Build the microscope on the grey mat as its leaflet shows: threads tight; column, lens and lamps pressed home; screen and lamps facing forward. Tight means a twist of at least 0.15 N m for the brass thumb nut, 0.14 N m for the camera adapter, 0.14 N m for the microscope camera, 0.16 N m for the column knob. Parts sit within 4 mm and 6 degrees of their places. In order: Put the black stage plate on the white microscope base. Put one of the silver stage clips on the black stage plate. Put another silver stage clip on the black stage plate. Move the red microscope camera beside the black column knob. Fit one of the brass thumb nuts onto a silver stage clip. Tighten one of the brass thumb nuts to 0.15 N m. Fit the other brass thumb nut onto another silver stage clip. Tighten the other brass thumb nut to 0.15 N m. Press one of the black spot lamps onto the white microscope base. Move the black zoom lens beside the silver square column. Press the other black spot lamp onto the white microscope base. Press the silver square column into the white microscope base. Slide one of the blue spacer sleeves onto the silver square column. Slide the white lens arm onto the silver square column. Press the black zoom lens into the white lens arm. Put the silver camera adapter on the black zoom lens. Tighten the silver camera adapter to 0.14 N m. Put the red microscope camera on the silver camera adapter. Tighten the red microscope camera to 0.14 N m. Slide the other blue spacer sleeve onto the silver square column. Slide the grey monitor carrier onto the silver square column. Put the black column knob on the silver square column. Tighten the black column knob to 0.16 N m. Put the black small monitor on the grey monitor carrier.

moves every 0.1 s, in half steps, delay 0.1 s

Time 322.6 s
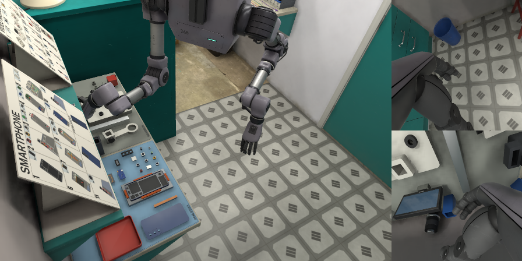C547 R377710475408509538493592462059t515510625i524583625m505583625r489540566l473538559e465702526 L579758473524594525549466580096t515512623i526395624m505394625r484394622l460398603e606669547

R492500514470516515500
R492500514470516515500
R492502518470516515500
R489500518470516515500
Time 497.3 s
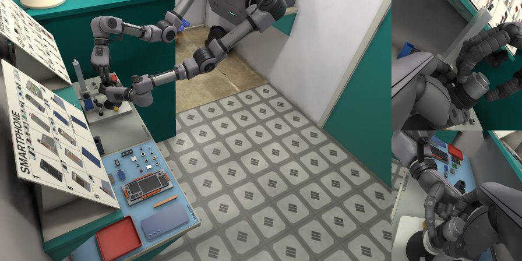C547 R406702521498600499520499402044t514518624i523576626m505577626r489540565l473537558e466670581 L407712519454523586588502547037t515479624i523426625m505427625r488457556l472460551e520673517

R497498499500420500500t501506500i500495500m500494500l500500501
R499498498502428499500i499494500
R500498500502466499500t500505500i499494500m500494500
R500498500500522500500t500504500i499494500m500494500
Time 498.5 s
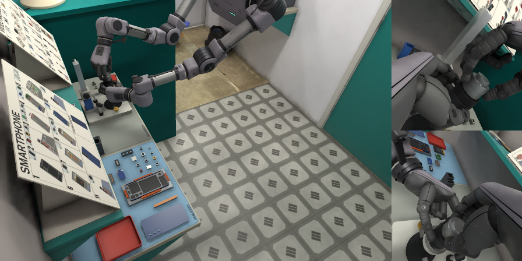C547 R406702520499600498463498407029t515525624i522569625m505569625r489540562l473537556e482681579 L406712519454523586588502547037t515479624i523427625m505427625r488457556l472460551e520673517

R501500502500584500500t500499500i500501500m500501500r500500502
R501500502501524502500
R501502502501454502500i500501500m500501500
R499502503501418502500t500499500
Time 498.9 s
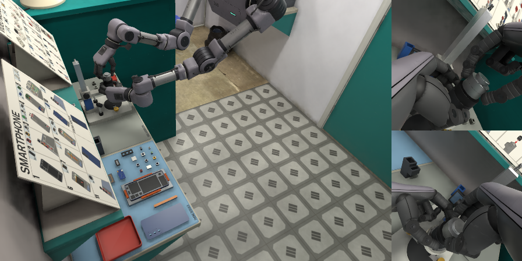C547 R407702520499600499435498424032t515524624i523571626m505571626r489540564l473537557e486682577 L406712519454523586588502547037t515479624i523427625m505427625r488457556l472460551e520673517

R498500501501408502500t500497500i500502500m500502500
R500498500500410500500t500494500i501506499m500505499l500500501
R498498501500408500500t500495500i500505499r500500501
R498498501500410500500i500503500m500503500r500500502l500500502
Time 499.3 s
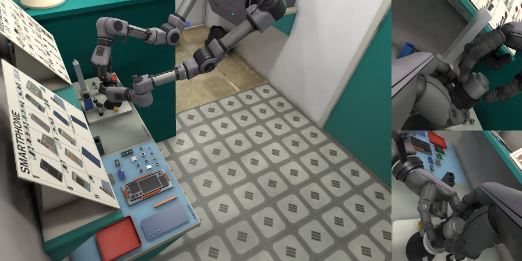C547 R406702521498600499497499400040t515520624i523575625m505574625r489540564l473537558e471675582 L406712519454523586588502547037t515479624i523427625m505427625r488457556l472460551e520673517

R498498501500408500500t500503500i500498500m500498500
R498498501500416500500t500506500i500496500m500495500
R499498498500428500500i500495500m500495500
R499498498501440502500t500505500i500495500m500495500
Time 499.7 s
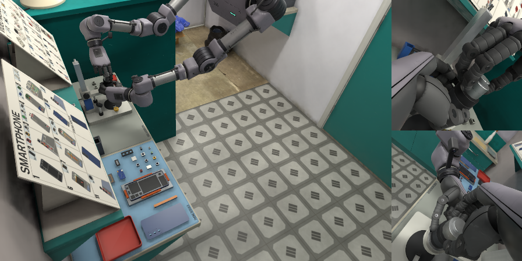C547 R406702521498600498558499418036t515522624i523574625m505573625r489540566l473537559e458658577 L406712519454523586588502547037t515479624i523427625m505427625r488457556l472460551e520673517

R500496500501466502500t500501500i500495500m500495500
Rt500499500i500495500m500495500
Rt500502500i500499500m500499500
R500500500t501508499i500499500m500498499r500500499l500500499
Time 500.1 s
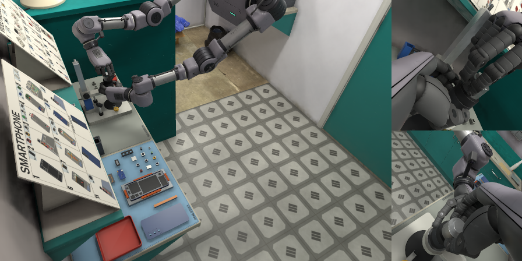C547 R406701521498600498574500432032t515522625i522569626m505569626r489540566l473537560e456650574 L406712519454523586588502547037t515479624i523427625m505427625r488457556l472460551e520673517

Rt501514497i500497499m500496498r500500497l500500497
R500500500500508500500t501514497i500495499m500494498
R500502500499534498500t501514497i499493499m500493498r500500497
R502500499499558498500m500492498r500500497l500500498
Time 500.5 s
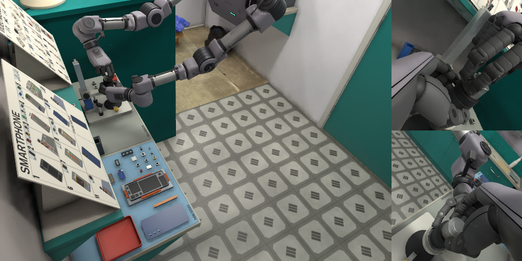C547 R406702521498600498566500425029t515525624i522569625m505569625r489540563l473537557e458656576 L406712519454523586588502547037t515479624i523427625m505427625r488457556l472460551e520673517

R502500499499572498500l500500498
R500502500499584498500r500500497l500500498
R500502500497588499500r500501497l500500498
R502502499497590499500
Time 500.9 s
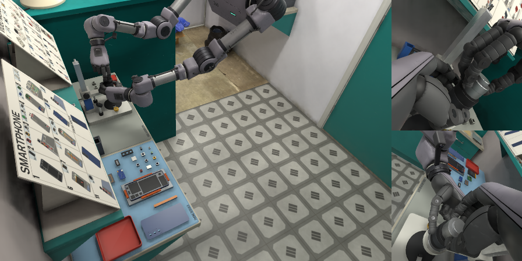C547 R406701520499600498512499401029t514525625i522569626m505569626r489540559l473538554e469674582 L406712519454523586588502547037t515479624i523427625m505427625r488457556l472460551e520673517

R500502500499592498500r500501498l500501498
R500502500499592498500
R500502500500592500500t501507499i500497499m500496499l500500499
R500502500500592500500t500499500i500499500m500499500r500500501l500499501
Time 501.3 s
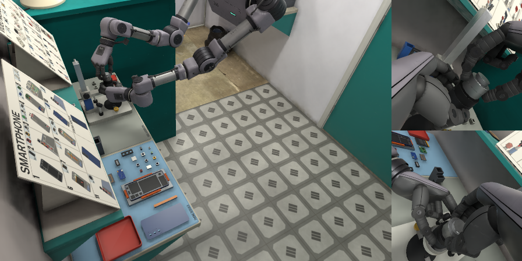C547 R406701520499600498446498416029t514525625i522569626m505569626r488541557l473538553e484682578 L406712519454523586588502547037t515479624i523427625m505427625r488457556l472460551e520673517

Ri500501500m500501500
R501502502504476502500t500499500
R499502503504426502500t500499500i500501500m500501500
R498500501503408501500i500501500
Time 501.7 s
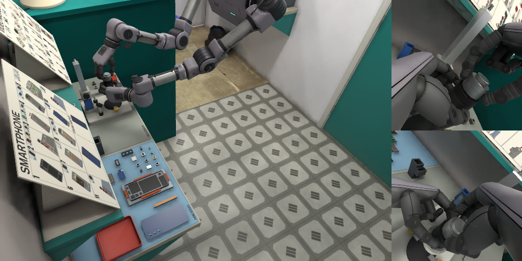C547 R406702521498600498448498415033t514523625i523571626m505571626r488541558l473537554e484682578 L406712519454523586588502547037t515479624i523427625m505427625r488457556l472460551e520673517

R500500500503406501500t500495500i500504500m500505500
R500498500501406502500t500494499i501505499m500506499r500499504l500500503
R498498501500406500500m500504499r500499505l500500504
R498498501500406500500t501498500i500502500r500499506l500500504
